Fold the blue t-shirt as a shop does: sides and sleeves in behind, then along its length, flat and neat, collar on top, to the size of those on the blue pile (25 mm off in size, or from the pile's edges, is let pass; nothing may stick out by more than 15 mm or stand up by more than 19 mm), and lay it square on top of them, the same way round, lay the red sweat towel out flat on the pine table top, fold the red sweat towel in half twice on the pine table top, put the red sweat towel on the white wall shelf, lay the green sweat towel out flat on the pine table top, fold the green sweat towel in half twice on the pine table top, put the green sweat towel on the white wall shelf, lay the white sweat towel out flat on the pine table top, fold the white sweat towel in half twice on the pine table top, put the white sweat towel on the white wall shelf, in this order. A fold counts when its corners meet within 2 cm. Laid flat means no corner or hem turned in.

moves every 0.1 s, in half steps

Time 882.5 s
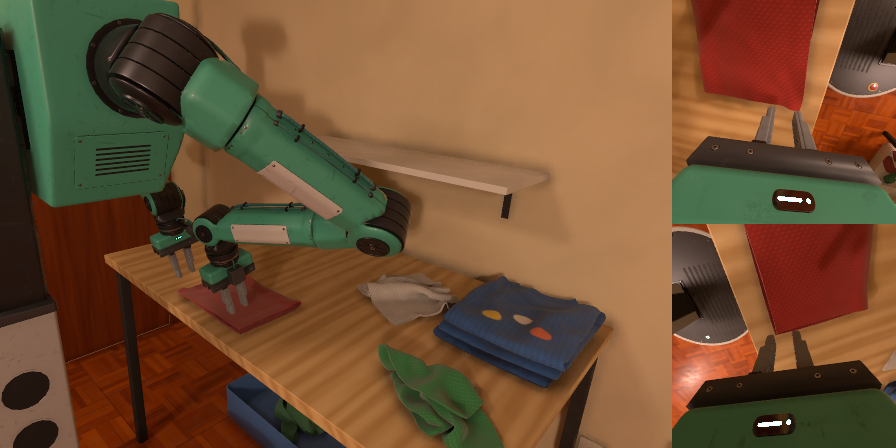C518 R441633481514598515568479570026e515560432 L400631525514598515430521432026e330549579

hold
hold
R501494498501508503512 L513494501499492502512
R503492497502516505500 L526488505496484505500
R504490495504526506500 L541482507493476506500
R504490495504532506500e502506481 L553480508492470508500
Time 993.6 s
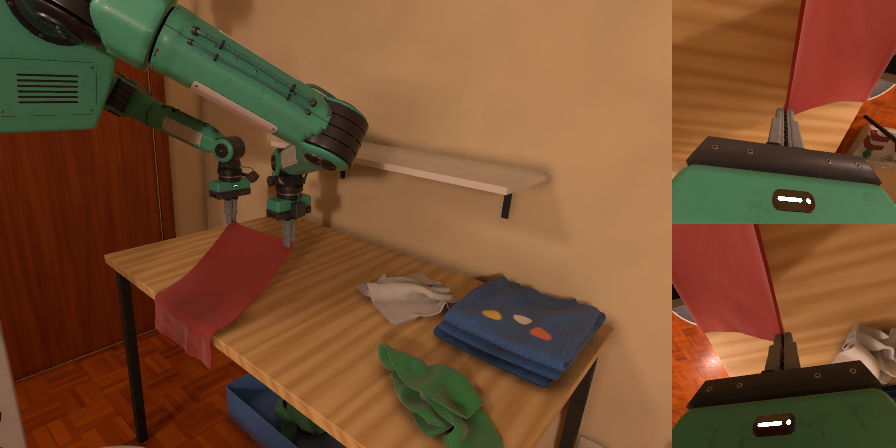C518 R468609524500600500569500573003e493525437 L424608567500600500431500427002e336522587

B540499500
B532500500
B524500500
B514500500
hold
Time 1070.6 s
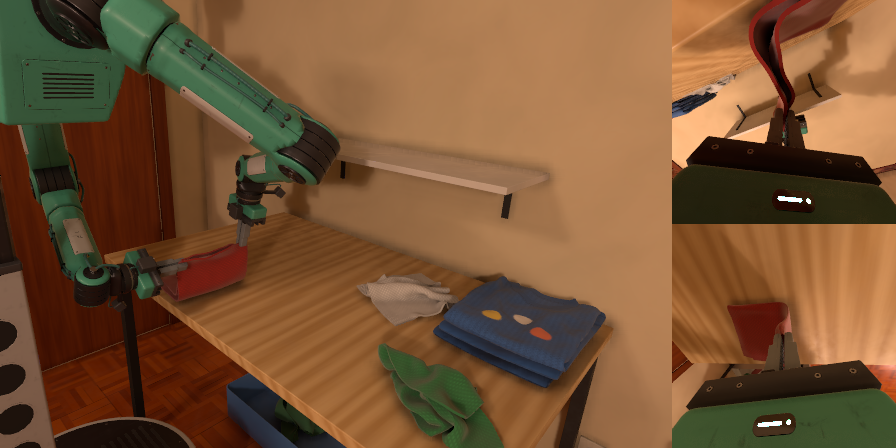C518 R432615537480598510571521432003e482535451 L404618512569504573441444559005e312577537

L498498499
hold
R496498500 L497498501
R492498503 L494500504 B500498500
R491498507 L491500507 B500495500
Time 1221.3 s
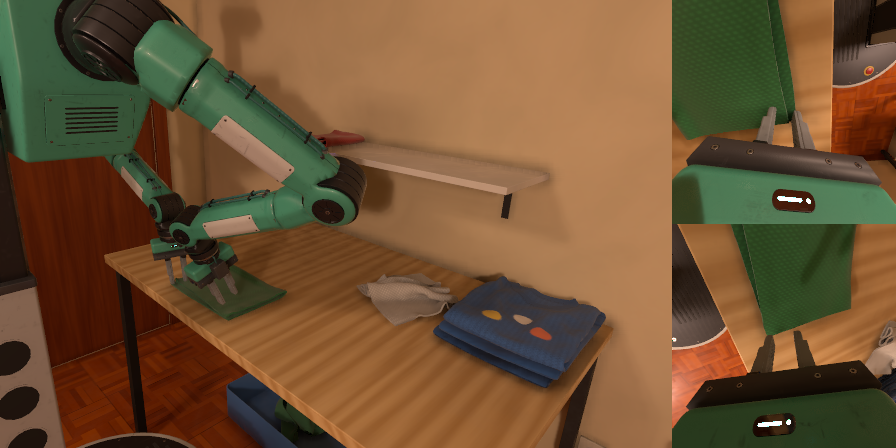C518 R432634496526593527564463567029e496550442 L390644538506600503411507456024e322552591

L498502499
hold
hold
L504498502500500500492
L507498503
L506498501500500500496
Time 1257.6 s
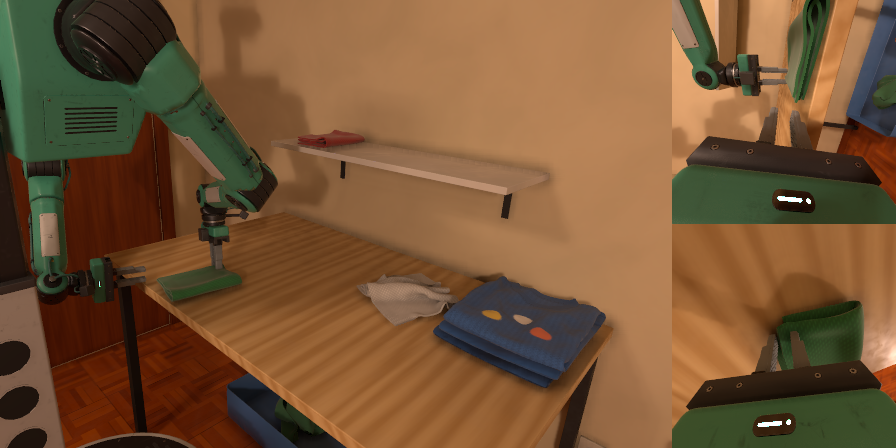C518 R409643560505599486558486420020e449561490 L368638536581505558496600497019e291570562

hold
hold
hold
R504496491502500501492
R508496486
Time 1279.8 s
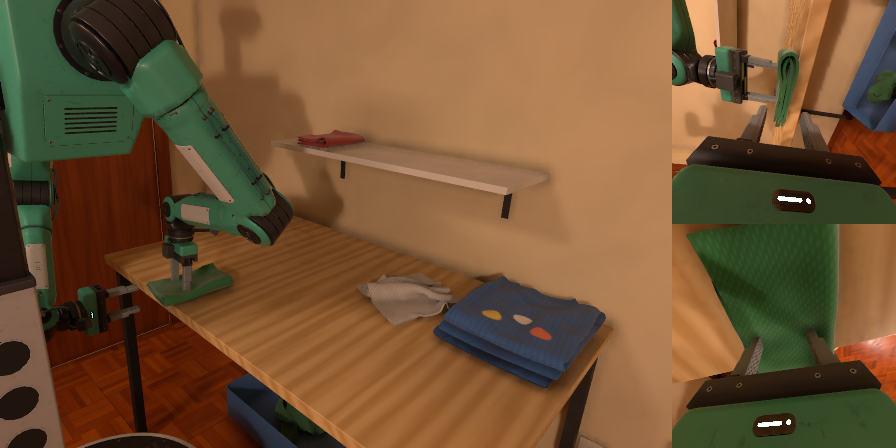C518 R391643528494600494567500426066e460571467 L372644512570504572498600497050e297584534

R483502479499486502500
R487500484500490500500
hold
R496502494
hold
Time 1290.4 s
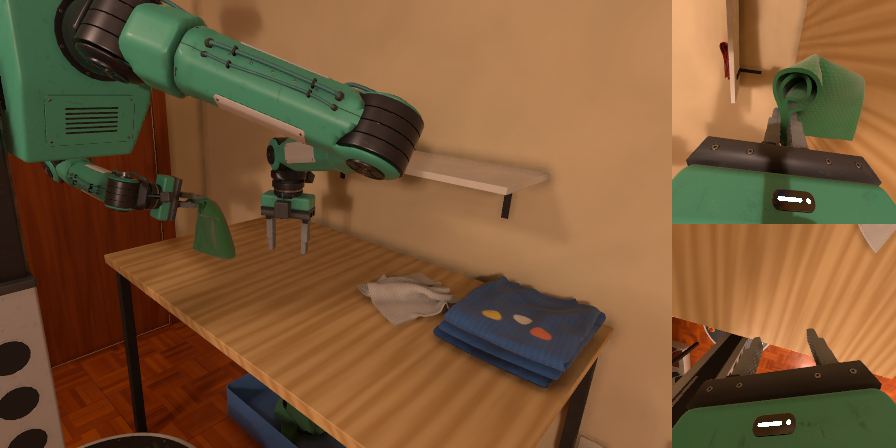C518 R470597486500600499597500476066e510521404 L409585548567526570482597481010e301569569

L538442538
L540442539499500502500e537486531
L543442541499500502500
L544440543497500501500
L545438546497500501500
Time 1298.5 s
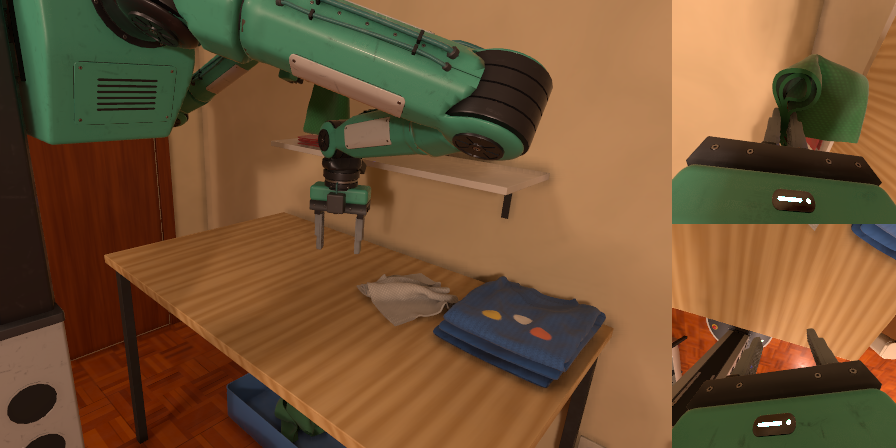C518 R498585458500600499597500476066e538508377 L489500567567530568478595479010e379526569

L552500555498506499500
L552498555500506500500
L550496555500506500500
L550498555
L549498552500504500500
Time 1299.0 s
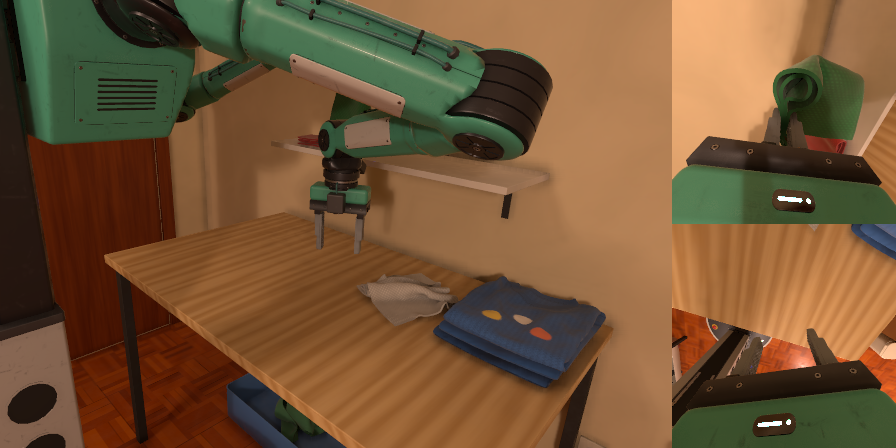C518 R498585458500600499597500476066e538508377 L504500583570531565478595479010e383522570

L548498549500506500500
L546498549497506501500
L543498547500506500500
L541498546500506500500
L543500547500506500500
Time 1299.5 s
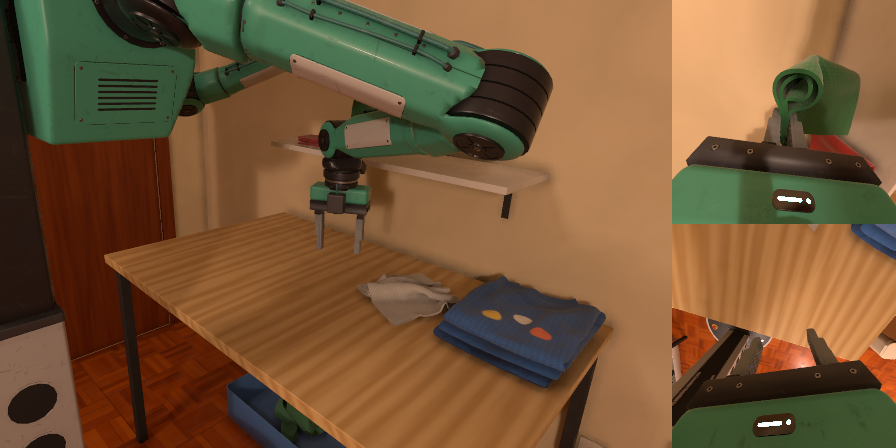C518 R498585458500600499597500476066e538508377 L517500596573531561476595480010e390518570

L545500548500508500500
L544504550500508500500
L542506549500506500500
L541508546500506500500
L537508545500508500500
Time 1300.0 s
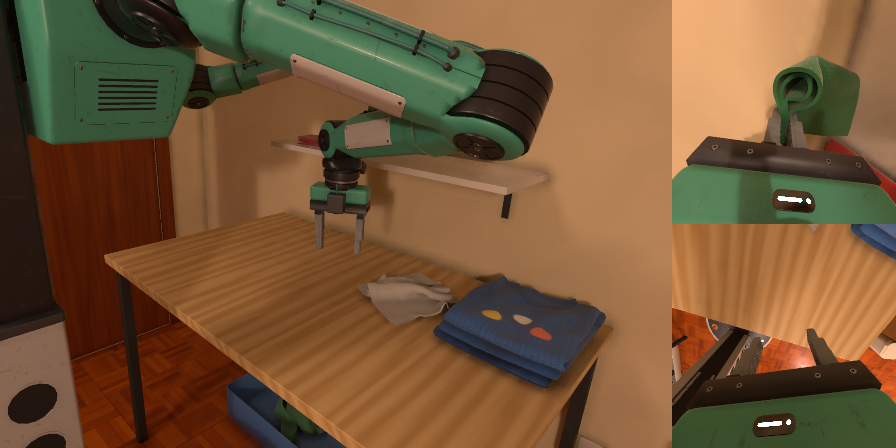C518 R498585458500600499597500476066e538508377 L530502610576531556475595481010e398512568

L533508539500508500500
L528510532500506500500
L524510526500506500500
L515512520
L511514514
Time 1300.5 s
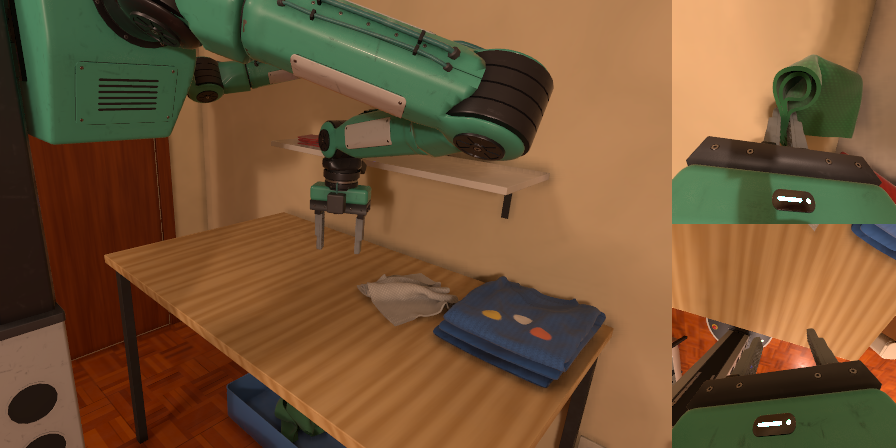C518 R498585458500600499597500476066e538508377 L538506618579531553475595482010e404508567

L509520510500502500500
L505524509
L501524507
L499522502
L492518494
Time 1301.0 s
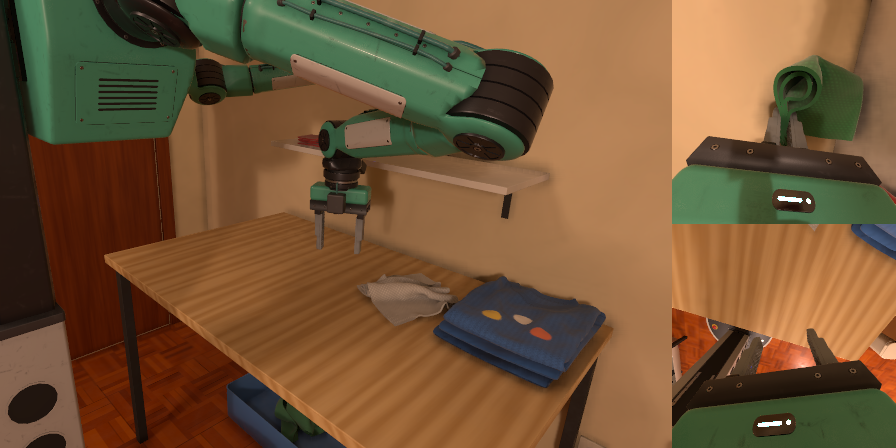C518 R498585458500600499597500476066e538508377 L539513620580531552475595483010e407509565

L486516487501498503500
L481512483
L478514480500498500500e486516503
L478514481e483516504
L478514481500498500500
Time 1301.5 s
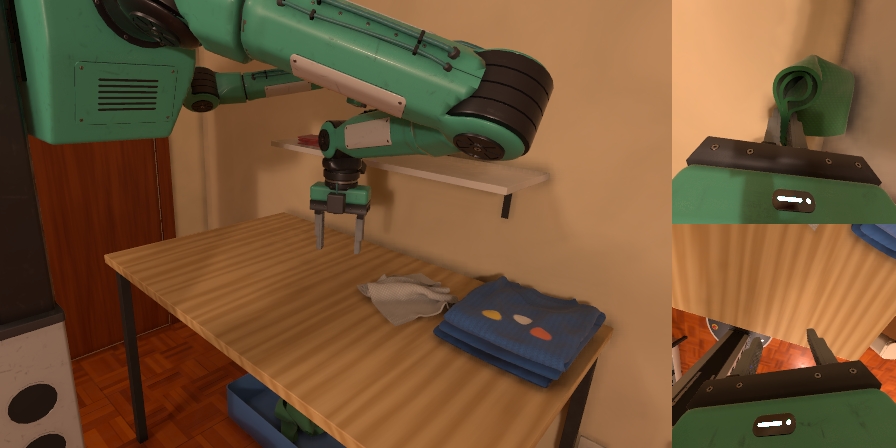C518 R498585458499600499597500476066e538508377 L535517615578531554475595482010e402514565

L478512480500496500500
L478510480
L478512480501496498500
L477512479501496498500
L477512477502496501500
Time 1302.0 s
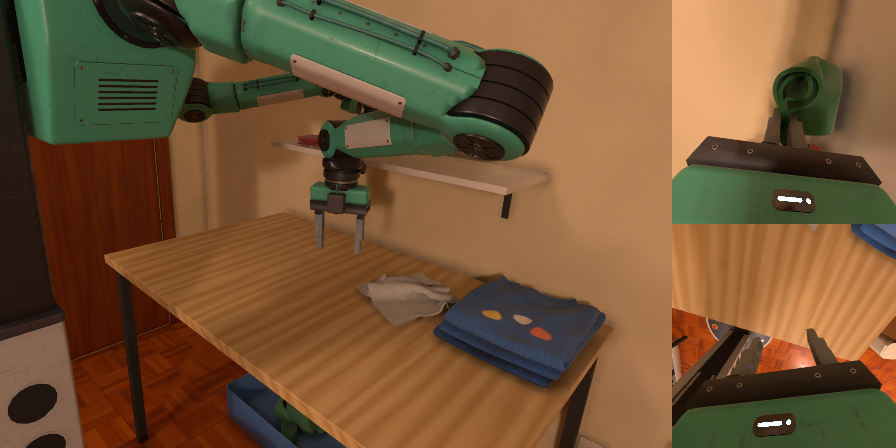C518 R498585458500600499597500476066e538508377 L530521610577530557476596482010e397521565

L479512478502496501500
L480514480501496498500
L479516482
L479516482500496500500
L480516480500496500500
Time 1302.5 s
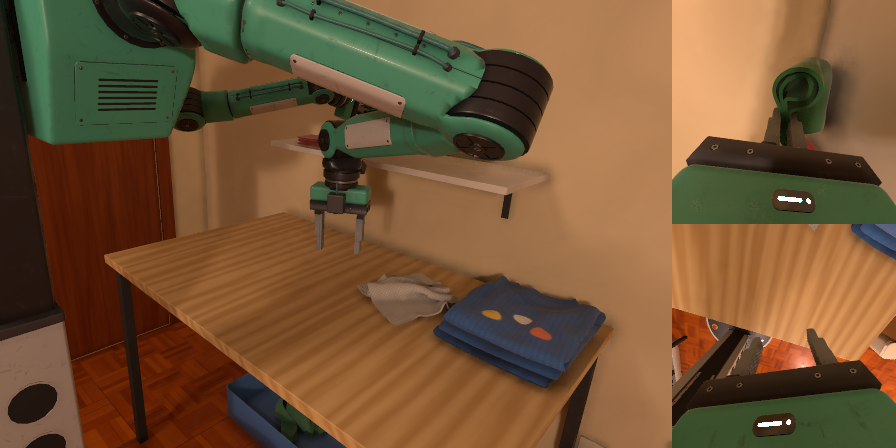C518 R498585458500600499597500476066e538508377 L525525605575529560478596482010e393527563

L480518480501496498500
L481518483
L486516487502498501500
L489512491500498500500
L494506493500498500500
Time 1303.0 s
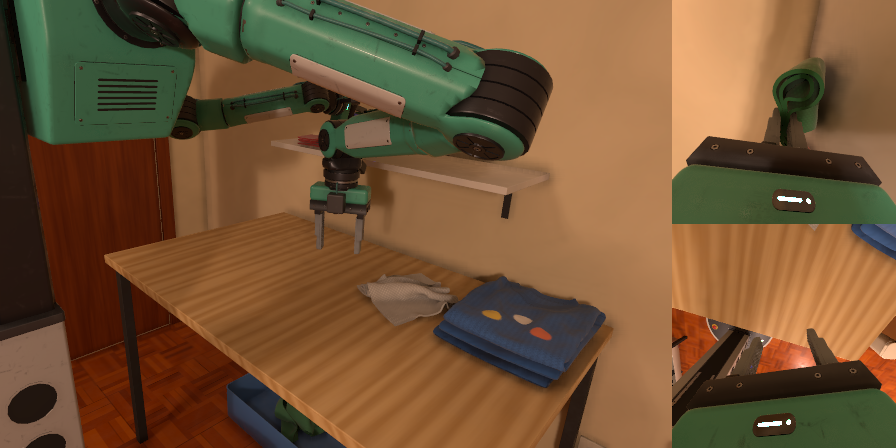C518 R498585458500600499597500476066e538508377 L522530601573528562479596482010e390533561

L496498498
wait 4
L496498498
hold
hold
L495502498
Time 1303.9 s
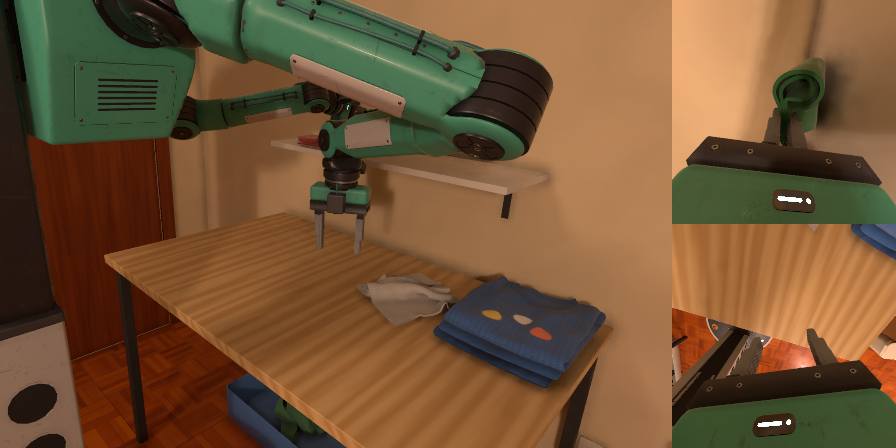C518 R498585458500600499597500476066e538508377 L522530601573528562479596482010e390533561

L492506494501498498500
L489512491
L486516487503498499500
L484520487503496499500
L486518487501496498500
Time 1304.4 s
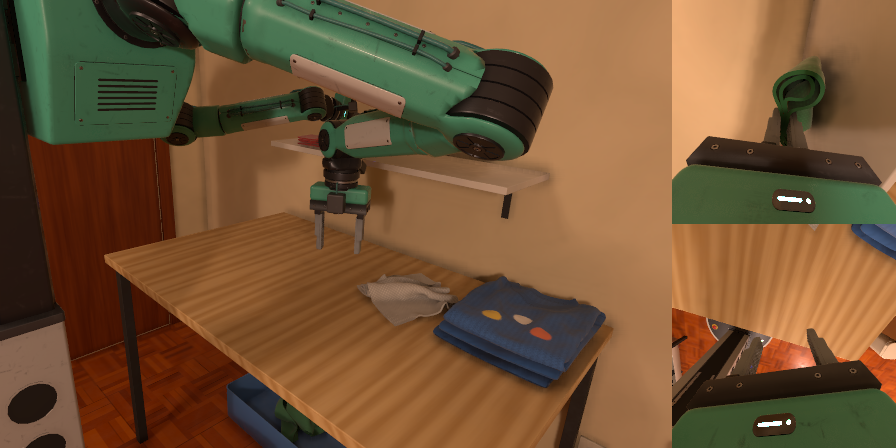C518 R498585458500600499597500476066e538508377 L519535598572526565481597483010e388537559

L486518487501496498500
L487518490
L486520487503498497500
L486518487503496497500
L486518487502496496500
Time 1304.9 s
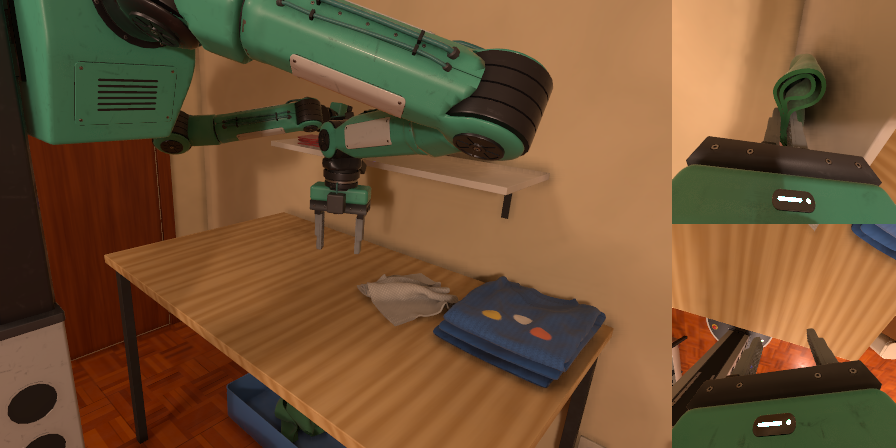C518 R498585458500600499597500476066e538508377 L516540595570524567483597484010e385542556

L486518487503496499500
L485518489503496499500
L487520490503498497500
L487518490502498496500
L486518487501496498500
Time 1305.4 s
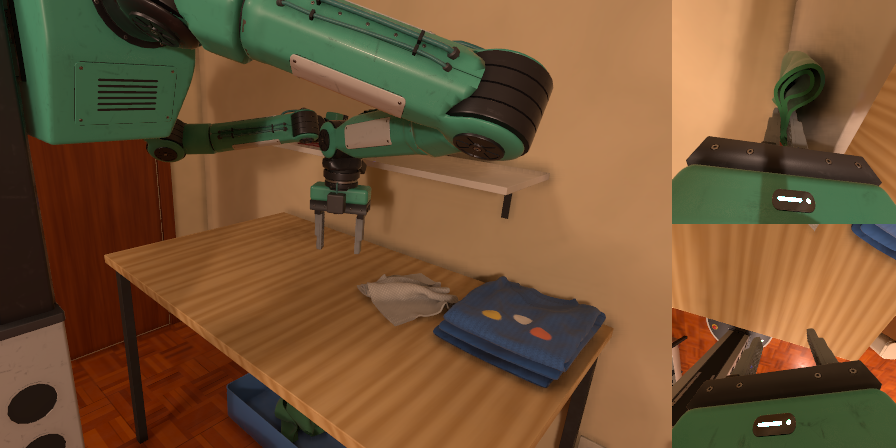C518 R498585458500600499597500476066e538508377 L513546592569521569485598485010e383547552

L487514490
L491510492500498500500
L495504498500498500500
hold
hold
L496498498
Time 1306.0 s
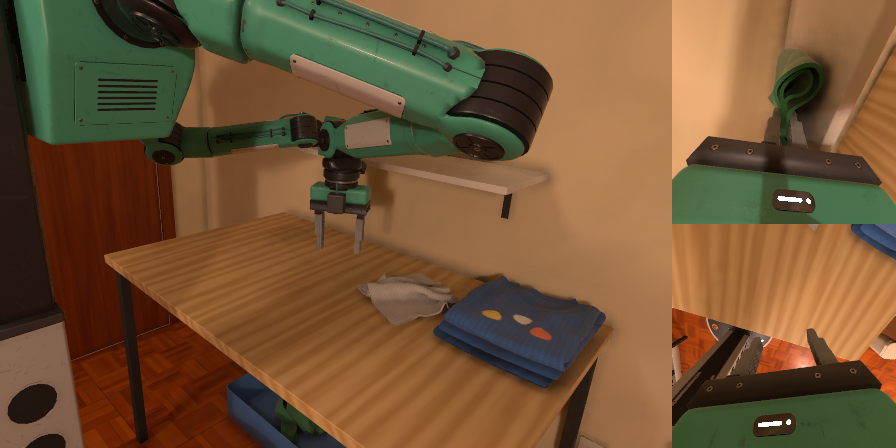C518 R498585458500600499597500476066e538508377 L512548591567521571485598485010e382549550

L496498498
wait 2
L496504498
L495510498
L493512495
L493512495
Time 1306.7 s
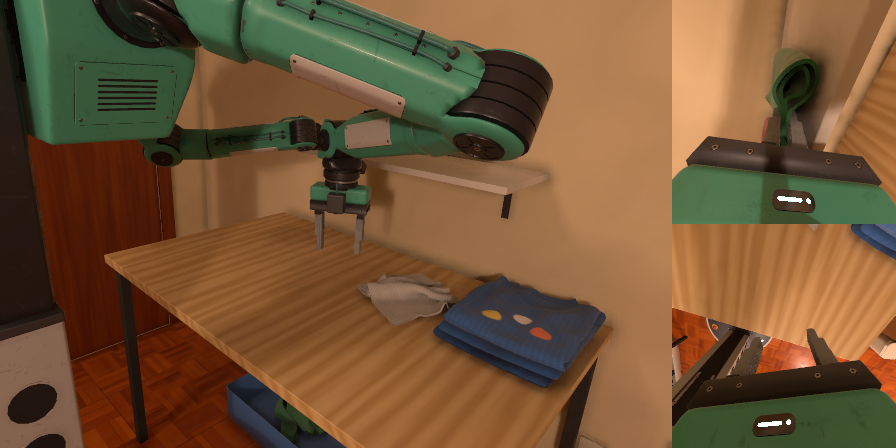C518 R498585458500600499597500476066e538508377 L512550590567521571485598485010e382550550

hold
hold
hold
L496496500500500500517
hold
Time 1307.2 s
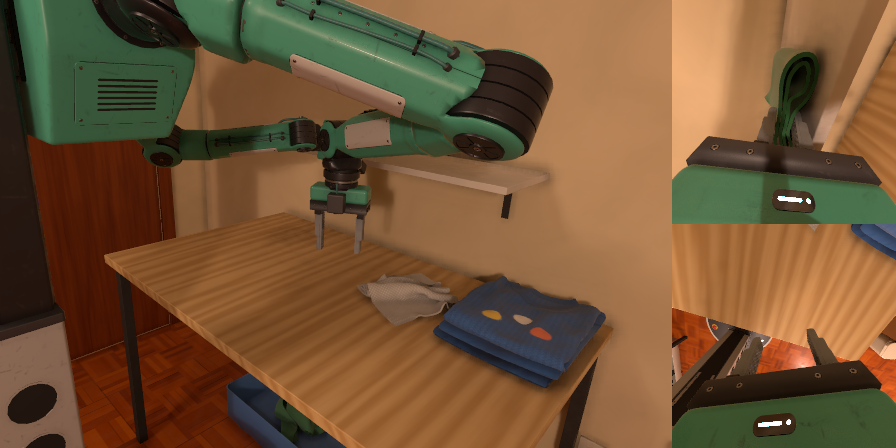C518 R498585458500600499597500476066e538508377 L512550590568521571486598485027e381550549

L496498500
L496500498
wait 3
L495500498
L493500497
L488500493
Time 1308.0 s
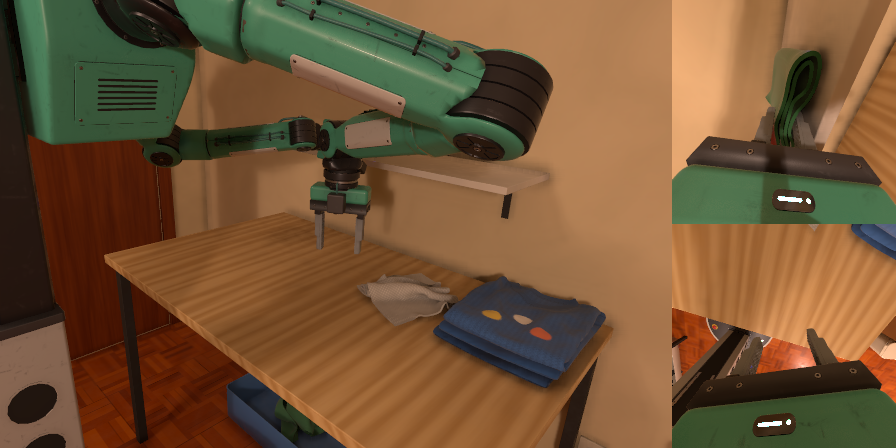C518 R498585458499600499597500476066e538508377 L511550590568521571486598485027e381550549

L485500489
L484500487
L485500485
L483500484e490500502
L481498483
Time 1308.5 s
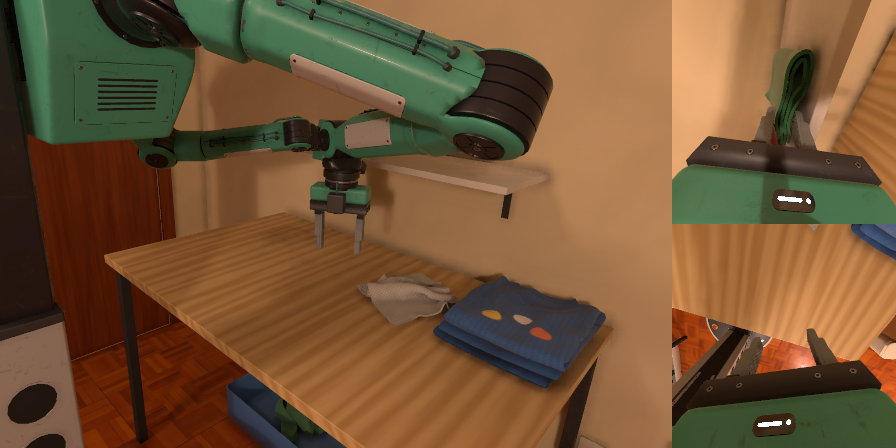C518 R498585458500600499597500476066e538508377 L508550587567521571486598485027e378551549

L479498482
L478498480
L477496479
L475496478
L474494475
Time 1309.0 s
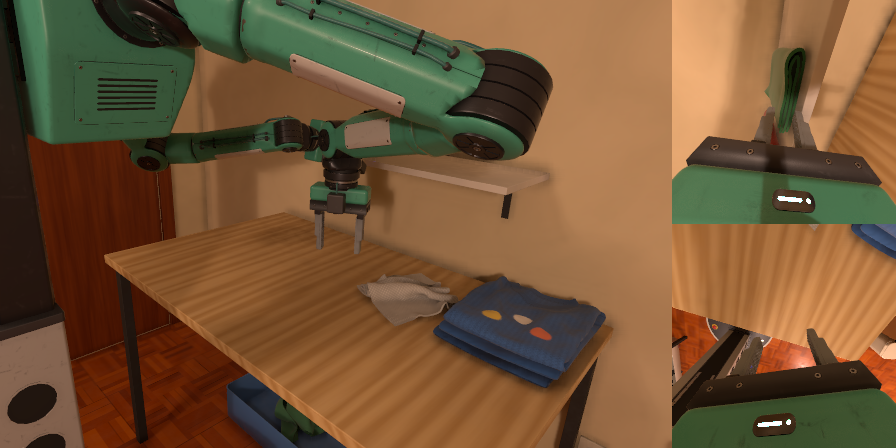C518 R498585458500600499597500476066e538508377 L502550581567521571485598485027e374553548

L473494473
L477494477
L483496484
L491498492
L495498498
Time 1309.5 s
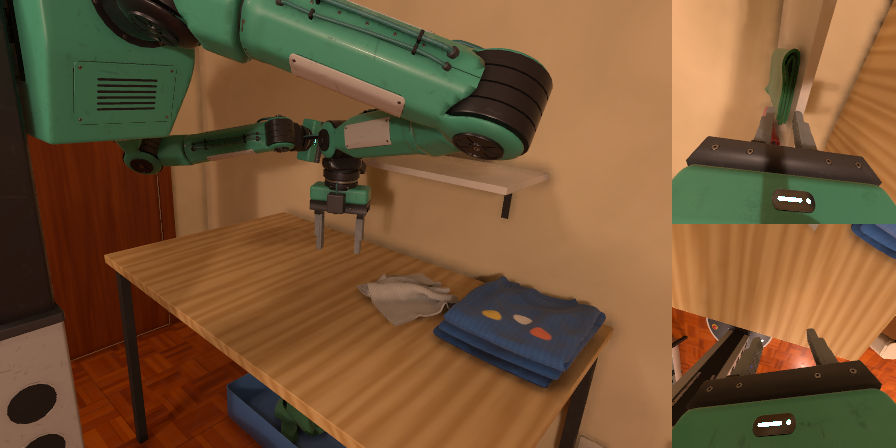C518 R498585458500600499597500476066e538508377 L498549576567521571485598485027e370555547

hold
hold
R504502506500504500492 L491498496495502502515
R512508512500506500500 L483502488486506507500
R518516519500510500492 L475506483479508513500
R524520526500514500500 L470506478474512515500
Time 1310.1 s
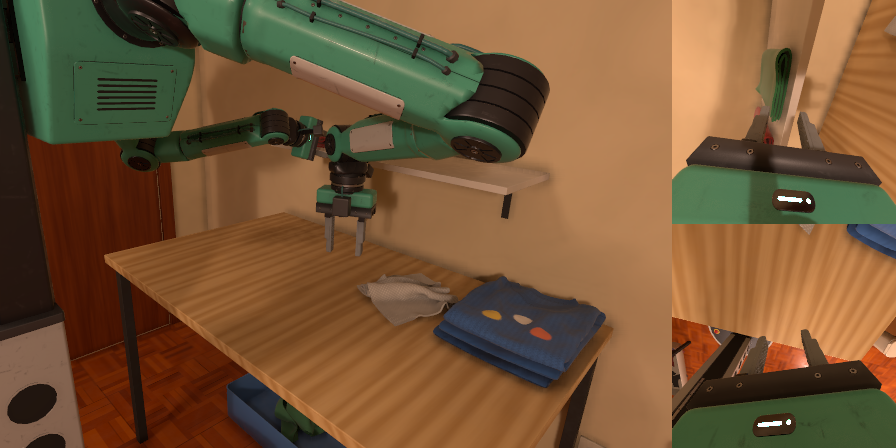C518 R502588462499600499596501471050e538509379 L495550573569534564478594475042e367553549

R527522529501514498492 L466508479471512516500
R527524529501514498500 L464512478471512516500
R526526526500514500494 L463512475471514516500
R528526525500514500500 L460512476470514518500
R527526527503514499500 L460510476470512518500
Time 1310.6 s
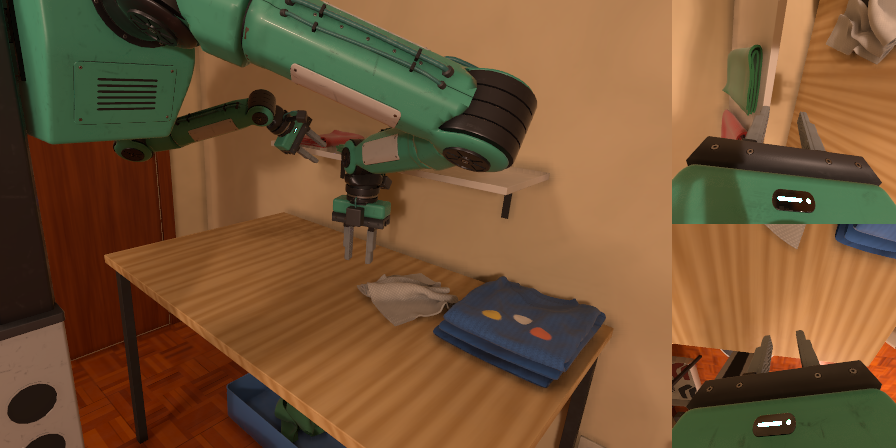C518 R510595469499600499591500458036e538512384 L485554567568559543460579455042e359548556

R527528527503516499500 L458512475470512518500
R528530525501516498500 L458514475471514516500e475474526
R526530525501514498500 L458512475471514516500e474474524
R526530525501514498500 L456512476470512518500
R526532526500514500500 L454510476470512518500
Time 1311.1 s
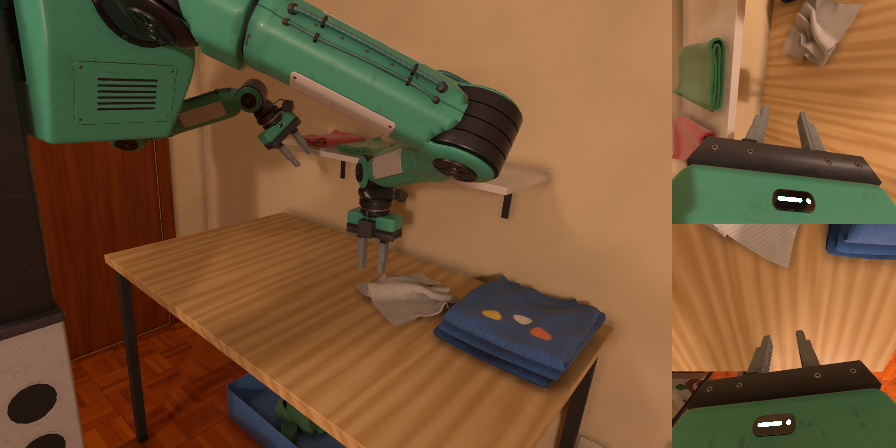C518 R518604477500600500584500445036e537517390 L474558561561578516442557442042e352542562

R526534525500514500500 L454512476470514513500
R526532525503516499500e496514529 L456512476470516509500
R526534525503516499500 L454512476468516503500
R526536525502516501500 L454512476467514501500
R525538522502516501500 L451514477468514499500
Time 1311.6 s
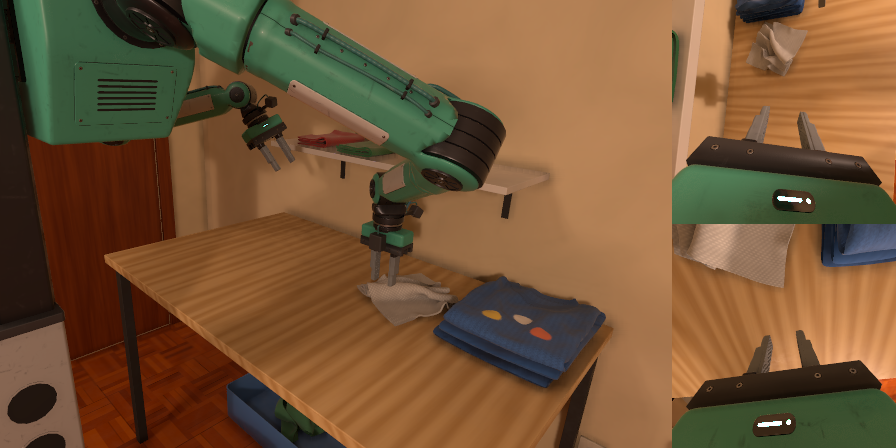C518 R525614484499600500575501434036e535522397 L462561554557581485431536437042e341539563

R525538524504516502500 L451516477468514499500
R526540525504516502500 L449518478468516499500
R527542523502516501500 L448518479468516499500
R525544522502516501500 L448518479468514499500
R525544522502518501500 L447520481468514499500
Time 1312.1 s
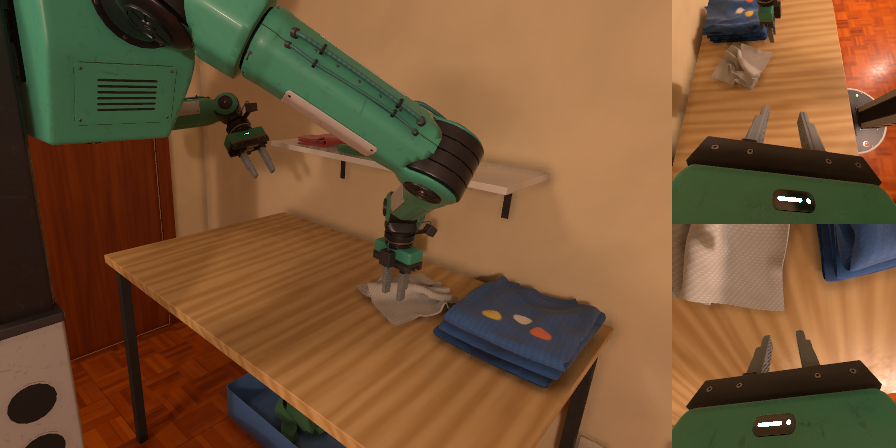C518 R533627491497600502563503423036e531529405 L448567549553571454423518439042e328539560

R525544522503518499500 L445520480468516499500
R523544521504516500500 L445520480467516501500
R519536517502512501500e482516536 L454516484474512500500
R515524511502508501500e489510530 L468510488483508499500
R508512506 L482504492491506500500
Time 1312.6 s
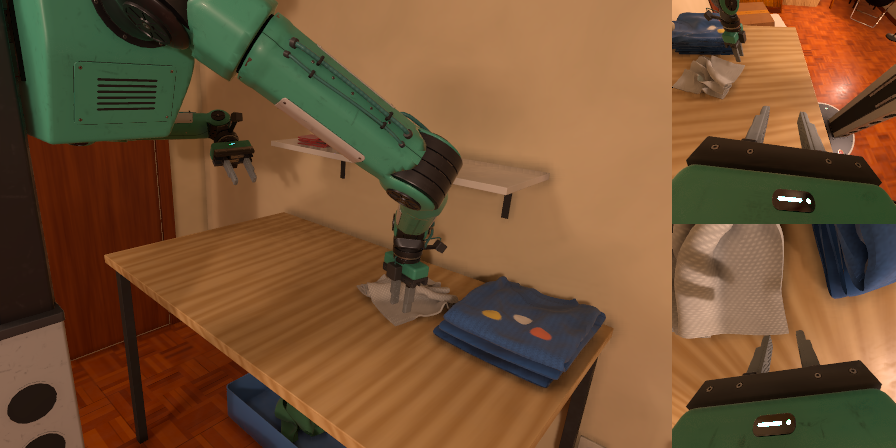C518 R538637496497600504554505416036e527534413 L437571546547558433416505446042e321539556

R500504500501502498500
hold
R499496497
hold
R501498498
L500500496
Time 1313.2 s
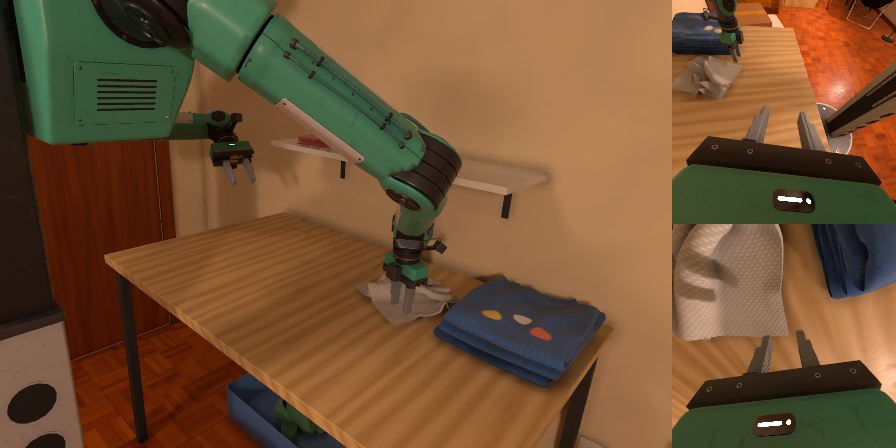C518 R538637496498600504553505416036e527534413 L436571545546558432416504446042e321540556

L502500496
L502498496
hold
hold
hold
R498504499
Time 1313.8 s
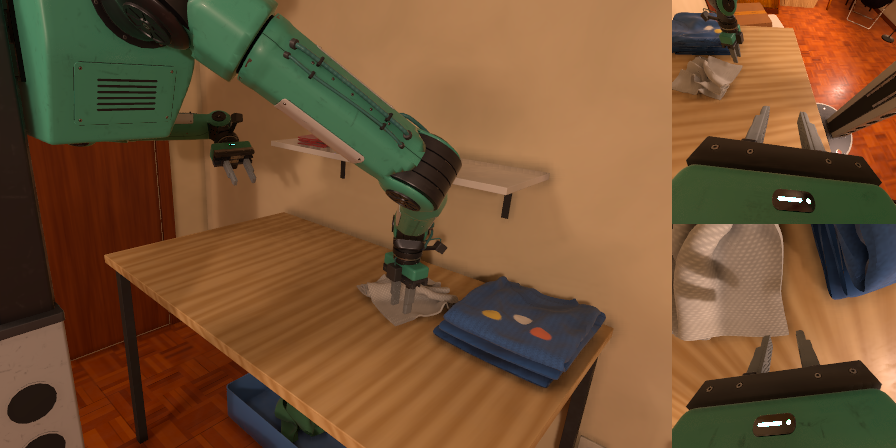C518 R538637496498600504553505416036e527534413 L437571545546558432416504446042e321540556

R498512499
R498520499
R498526499
R498524499
R498520499501500503500
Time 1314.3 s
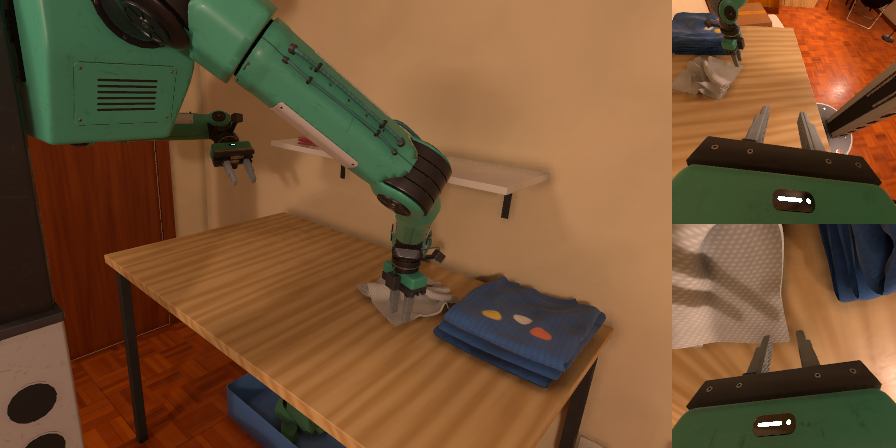C518 R538643496497600504553505416036e524537416 L437571545546558432416504446042e321540556

R499516497
R499514497
R500510500
R501510498
R499506497
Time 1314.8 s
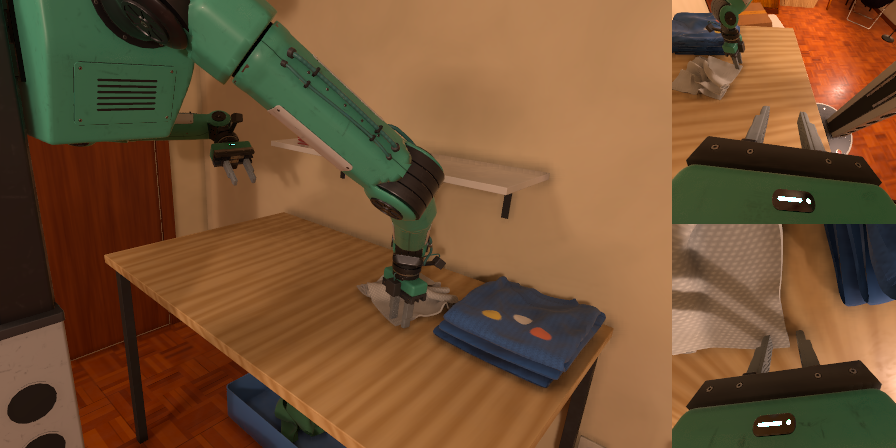C518 R538647496496600505553506416036e522539418 L437571545546558432416504446042e321540556

hold
R499500497
hold
hold
R499500497500500500492
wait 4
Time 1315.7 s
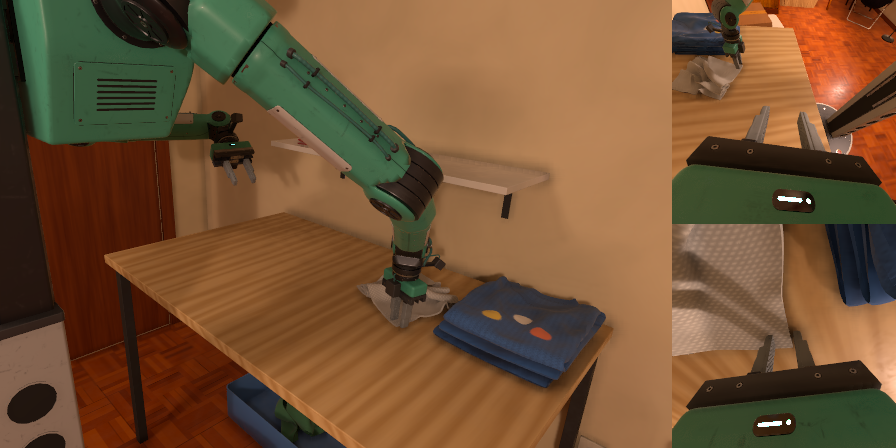C518 R538647496496600505553506416028e522539418 L437571545546558432416504446042e321540556

R499498497498500499492
hold
R499500497501500498492
hold
R499500497500500500495
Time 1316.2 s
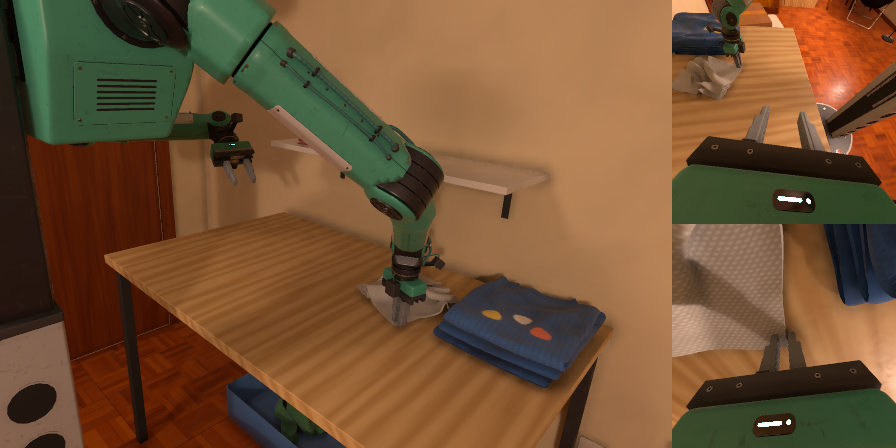C518 R538647496497600505553505416008e522539418 L437571545546558432416504446042e322540556

hold
R500500500500500500497
hold
R501502498500500500497
hold
hold
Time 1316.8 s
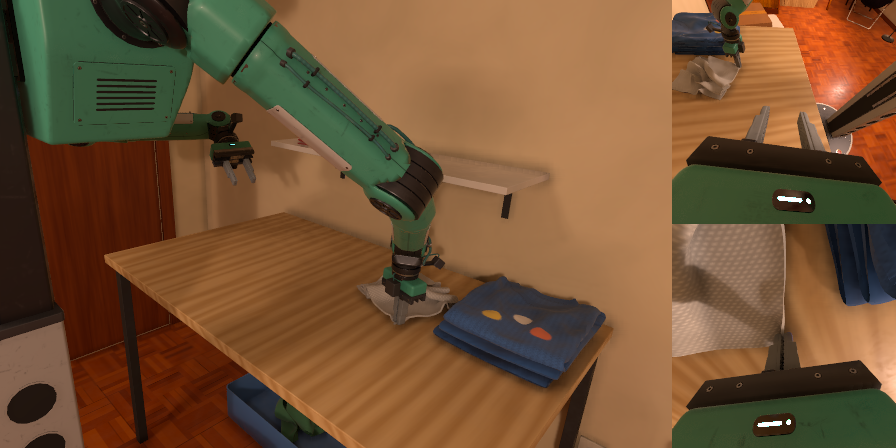C518 R538647496497600505554506416003e522539418 L437571545546558432416504446042e322540556

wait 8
R500494496498498499500
R498486495
R493476497496496498500
R488464497495492496500
R486456498495490496500e518474495
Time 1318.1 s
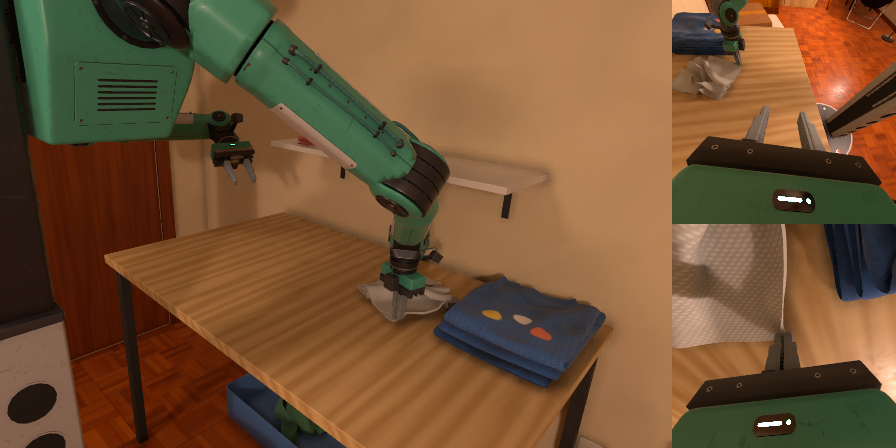C518 R537642496499600502557502418002e524537416 L437571545546558432416504446042e322540556

R482452496496486498500
R474448495498478499500
R467444495498472499500
R458438491499468502500
R454432491499468502500
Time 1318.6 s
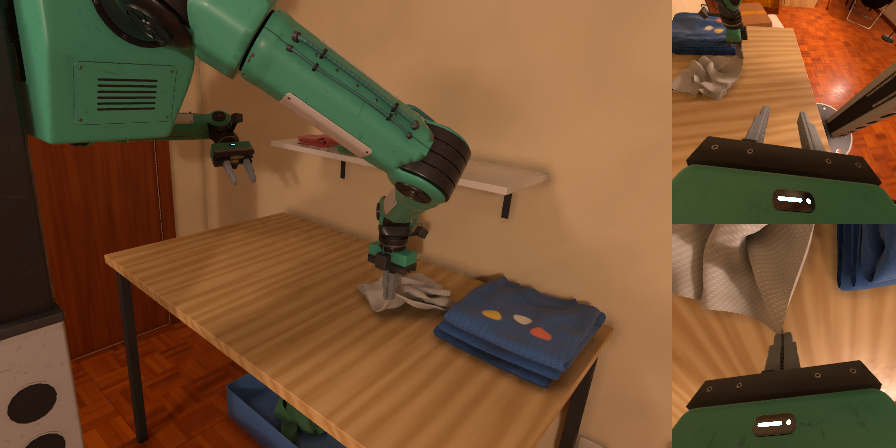C518 R529628495500600500573500431002e530530411 L437571545546558432416504446042e321540556

R449430491500468500500
R449430493500468500500e520466494
R452432494499466502500
R456434496497466501500
R459436495498468499500
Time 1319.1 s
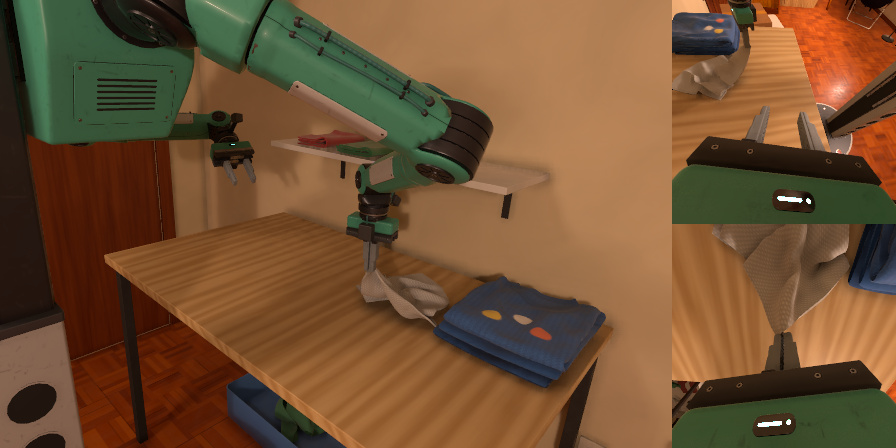C518 R516609493500600500590500457002e535521407 L437571545546558432416504446042e322540556

R459436495500468500500
R458436497499466502500
R460436498499466502500
R461434498500466500500
R462434497500468500500e511466516
